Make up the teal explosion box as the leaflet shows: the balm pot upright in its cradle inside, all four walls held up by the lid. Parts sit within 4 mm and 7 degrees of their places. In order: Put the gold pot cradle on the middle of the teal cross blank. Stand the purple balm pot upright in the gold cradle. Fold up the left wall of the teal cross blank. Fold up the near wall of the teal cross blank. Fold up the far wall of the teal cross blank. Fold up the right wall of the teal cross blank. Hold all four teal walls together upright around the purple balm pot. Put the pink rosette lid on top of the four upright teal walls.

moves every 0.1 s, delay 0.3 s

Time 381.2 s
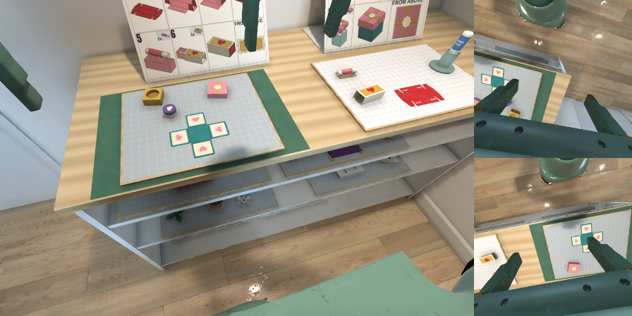C555 R520542332500600500405500470110e589503314 L432544296500600500405500470110e381502246

hold
B501501500
B504503500
L500500500 B509505499
R499500500 B513507499
B516509499
B519511498
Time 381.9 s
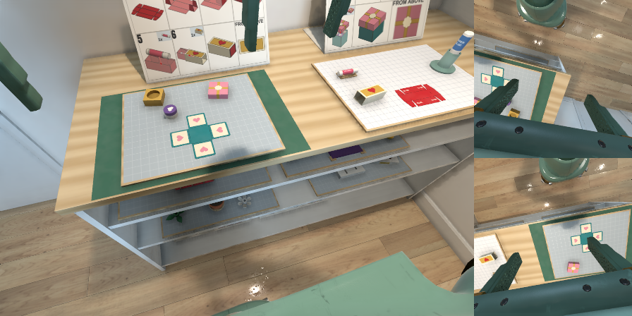C555 R520542332500600500405500470110e588503314 L432544296500600500405500470110e381502246

B522513498
B524514498
L499500500 B524514498
B524514498
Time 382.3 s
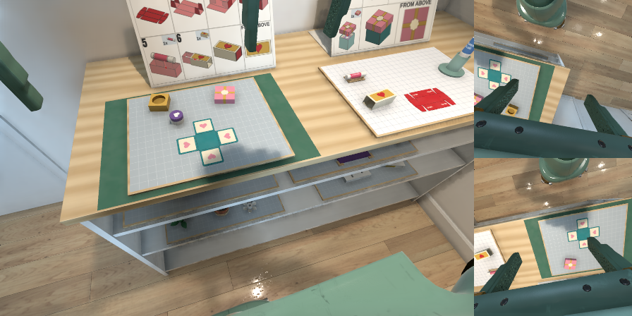C555 R520542332500600500405500470110e589503314 L432544296500600500405500470110e381502246

R501499499 B523514498
B521512498
B519511499
B516509499
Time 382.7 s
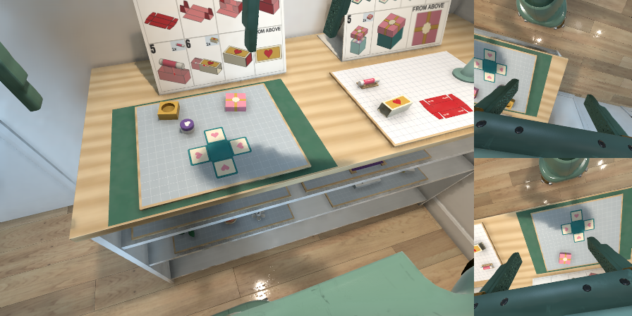C555 R520542332500600500405500470110e589503314 L432544296500600500405500470110e381502246

B512507499
B508505499
hold
hold
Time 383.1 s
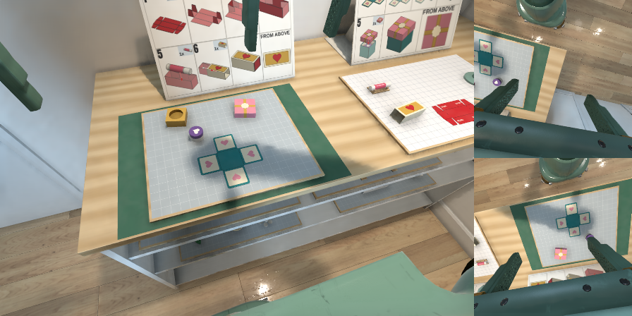C555 R520543332500600500405500470110e589503313 L432544296500600500405500470110e382502245

hold
hold
hold
R490509505497509499468
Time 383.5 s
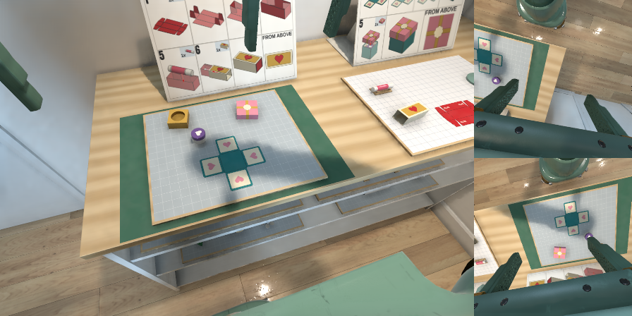C555 R520542332500600500405500470110e588503314 L432544296500600500405500470110e381502246

R479519510495519499500
R470529515493527499500
R466534518491531500500
R465535520491533501500
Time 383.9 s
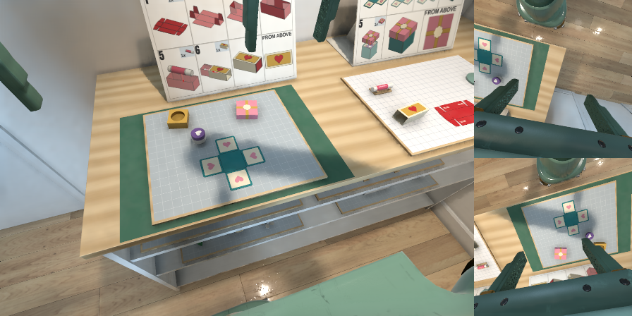C555 R515546334501600496401500483078e584505317 L432544296500600500405500470110e381502246

R465535520491534502500
R465536520492534504500
R465538520492534505500
R464538519493534506500
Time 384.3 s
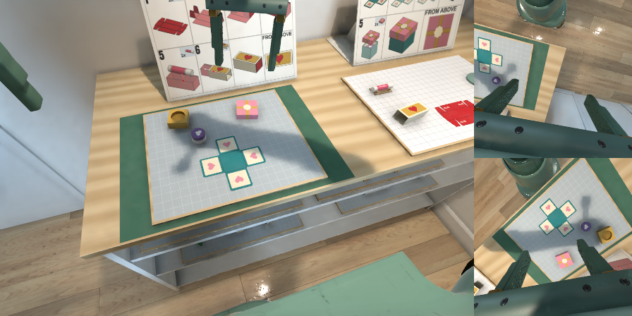C555 R501561343496598483405501531078e570515325 L432544296500600500405500470110e381502246

R463538518494534507500
R464537518495534508500
R464537518495534509500
R464537519496535510500
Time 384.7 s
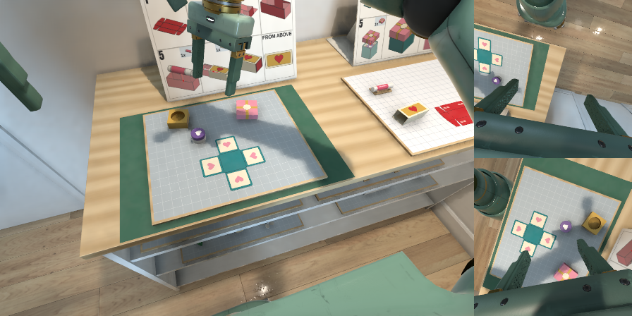C555 R487576350481596478427501569078e563527328 L432544296500600500405500470110e382502246

R465537520498534510500
R466537519499528509500
R469534516500521507500
R478525511501512504500
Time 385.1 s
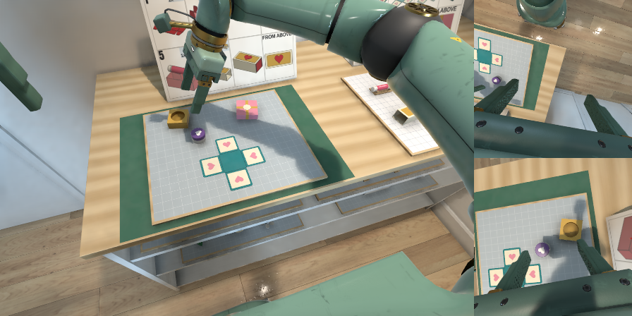C555 R470594359458590488476501597078e556546328 L432544296500600500405500470110e381502246

R489516506501505502500
R496507503
R499502501
hold
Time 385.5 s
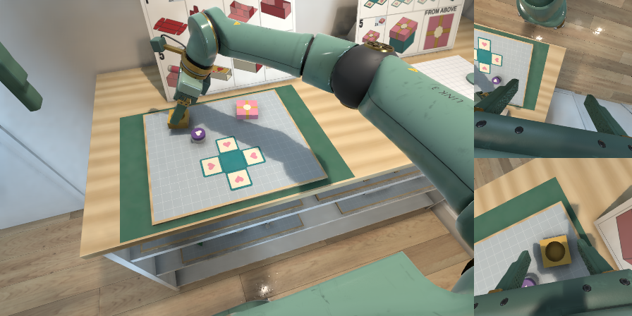C555 R461606364451587497495501600078e549554326 L432544296500600500405500470110e382502246

hold
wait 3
R501498499
hold
R500499500
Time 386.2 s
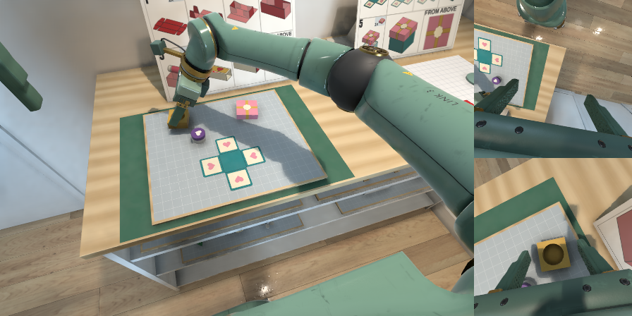C555 R461607365450587497495501600078e548555326 L432544296500600500405500470110e381502246

hold
hold
R501507499
R502515498
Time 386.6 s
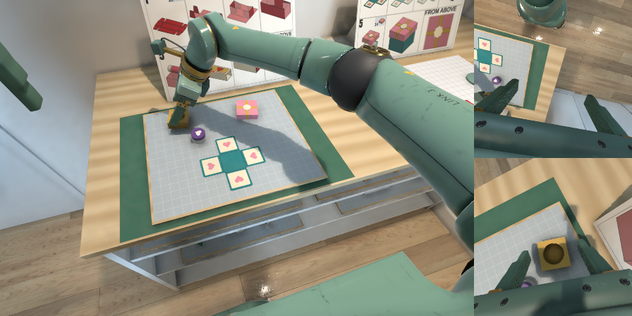C555 R461606365450587497496501600078e548555326 L432544296500600500405500470110e381502246

R502515498
R501510499
R500506500
R500503499
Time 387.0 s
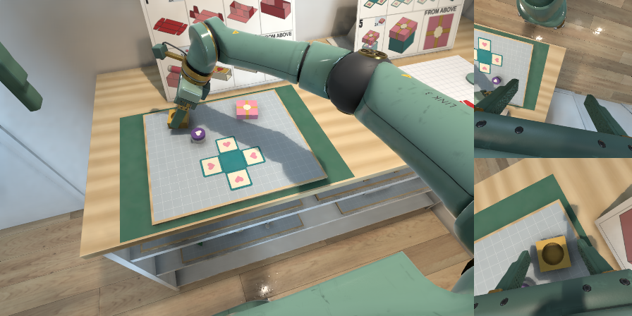C555 R461610364450587497496501600078e548556326 L432544296500600500405500470110e381502246

hold
hold
hold
R500500500500500500469
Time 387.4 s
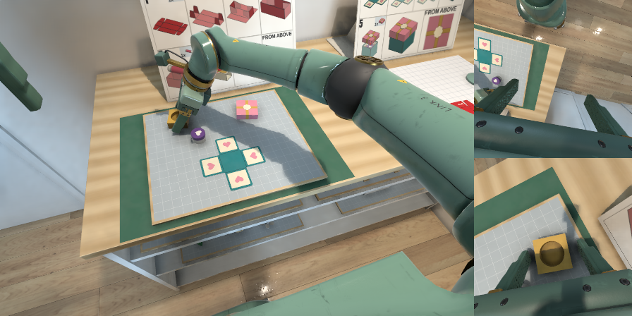C555 R461613364450587497495501600078e548558325 L432544296500600500405500470110e382502246

hold
hold
hold
hold
R501499499500500500495
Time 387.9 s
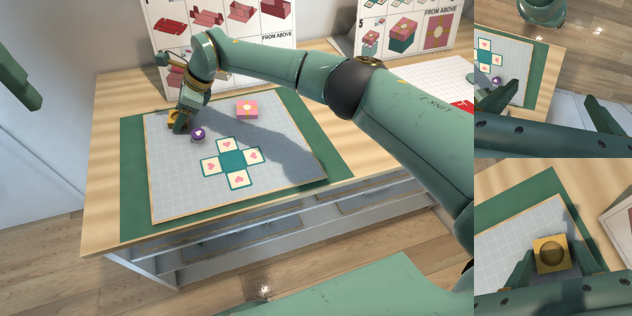C555 R461613364450587497495501600051e548558325 L432544296500600500405500470110e382502246

hold
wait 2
R503486496500499500500 L509511509502507501460
R508473490500497500500 L518524520505515501460
R520472481500495500500 L526533530506522501471
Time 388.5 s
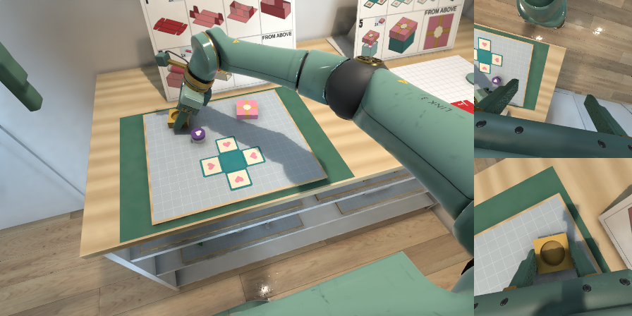C555 R461613364450587497495501600051e548558325 L432544296500600500405500470110e381502246

R531479470500493500500 L531538535508526501500
R539489465499492500500e549501498 L533539537509527500500
R541497463499492500500 L532538537509527498500
R541504462499492500500 L531540537509528497500
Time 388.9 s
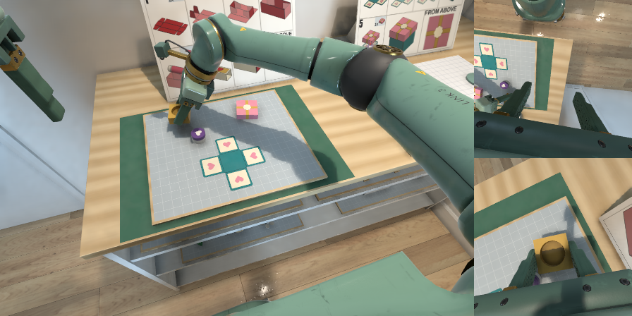C555 R467604358450587496491500600051e561554327 L440555306499600506400499494064e386512259

R540509463499492500500 L531542536509528497500
R539513465499492500500 L529542536509527497500
R537516468499493499500 L529542537509527496500
R525515478 L530542537508527495500
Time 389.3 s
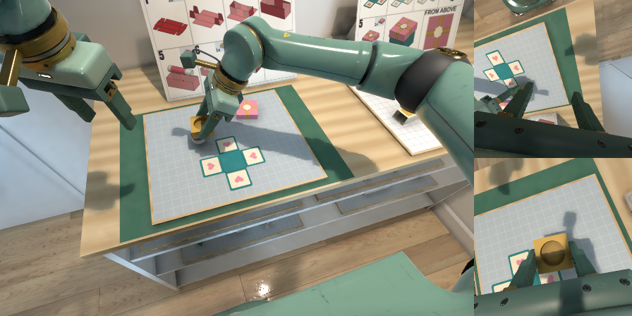C555 R484603343451587490479499598051e582556323 L454573322507598517406500534064e392531273

R513511488499498500500 L530543536507527494500
R505506495 L529543535506524494500
L527541533506519495500
L520530523504510497500
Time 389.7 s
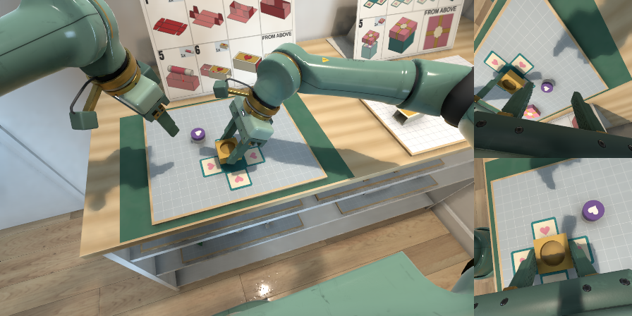C555 R496609332452587486472500596051e592558318 L467591338521595521427501569064e403551279

L511518512
L504508505502500500500
hold
R500500500
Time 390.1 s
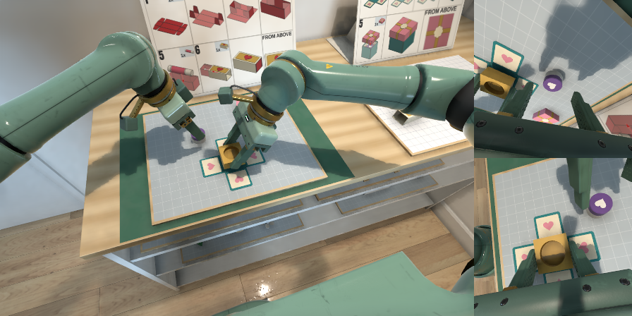C555 R497610331452587485471500596051e593558318 L477606349531593520445501583064e414561282

hold
hold
hold
R501502499 L501505498
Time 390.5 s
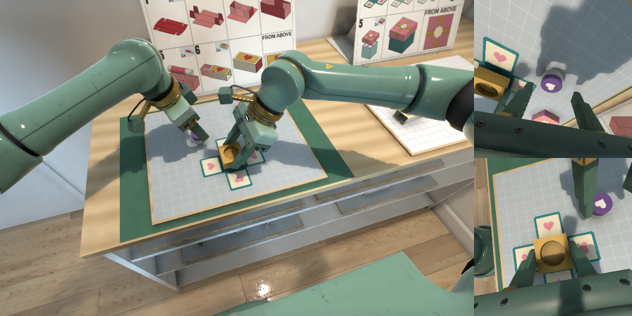C555 R497611331452587485472500596051e593558318 L477607350531593521445500583064e415562282

R502505499 L503509497
R502506500 L503509498
R501505500 L501506499
R500503500
L500501499
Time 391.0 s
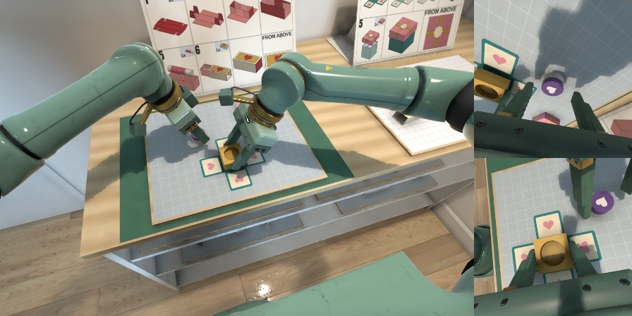C555 R498612331452586485471500596051e593559317 L478610349531593521445500583064e415564282

R500501499500501500500
R500501499 L500500500500500500466
hold
hold
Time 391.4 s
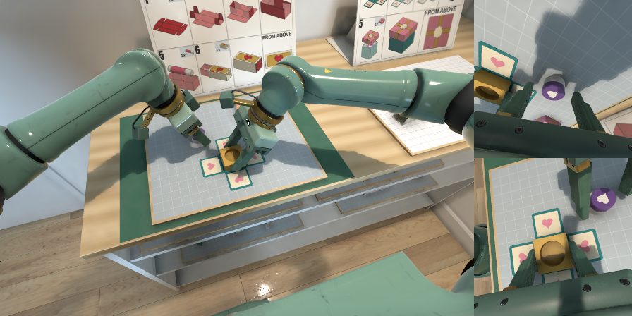C555 R498613331452587485472500596051e593559317 L478611349531593521445500583064e415564282

hold
hold
L500499499500500500493
L500499499500500500504
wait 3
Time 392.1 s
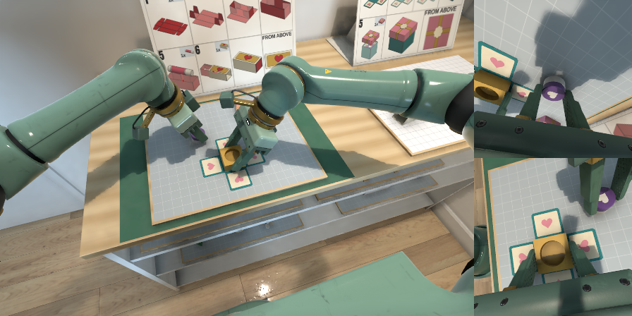C555 R498613331452587486472500596051e593559317 L478611349531593521445500583035e415564282

hold
R500501499500500500516
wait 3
R503495501500498502500
R510487503499494505500
R516483505496486509500
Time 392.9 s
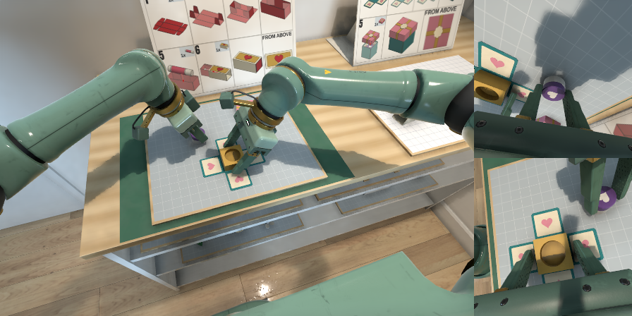C555 R498614331452587486472501596067e593560317 L478611349531593521445500583035e415564282

R518485505492477515500
R517489505488471519500 L504495496500501500500
R517491505485470520500 L511485490500503500500
R517491504483470519500 L521478482500505500500
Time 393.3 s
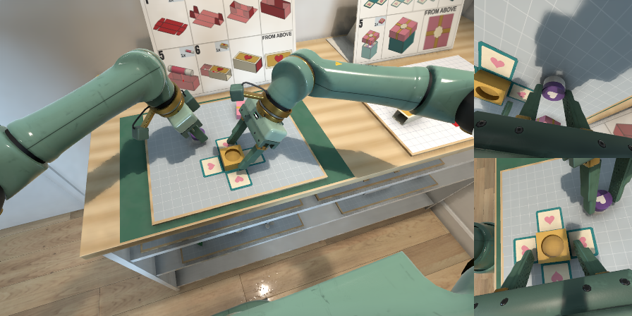C555 R503608333447581474458501591067e597558315 L478611349531593521445500583035e415564282

R518491504481469517500 L531476473500507500500
R518489505484476512500 L536482468499508500500
R518488506491487506500 L536491467499508500500
R516492504497494502500 L531499472500507500500
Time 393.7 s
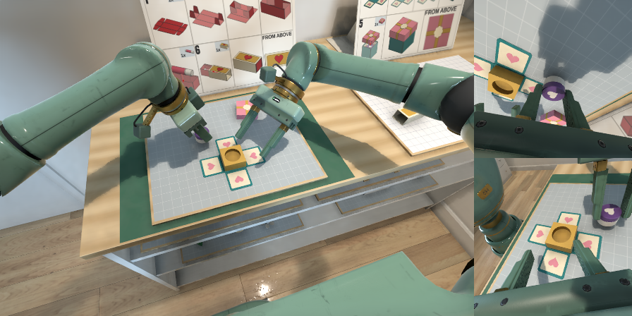C555 R510605335448554434422501563067e585560321 L485605344532593520449499586035e415561283

R509496501 L518506484e508509500
L507509494
hold
hold
